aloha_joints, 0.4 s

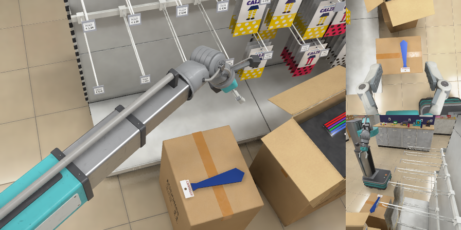R joints 60 138 131 -20 -60 -144, 423 -761 1219, -1 -58 -81, -100 1 0, 57. Torso joints 878. Camera -122 -340 2102, 49 -21 -84, -29 -95 7
[1.046, 0.138, 0.131, -0.357, -1.049, -2.506, 0.81, 0.878]

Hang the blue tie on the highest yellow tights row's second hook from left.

[1.046, 0.138, 0.131, -0.355, -1.051, -2.508, 0.81, 0.830]
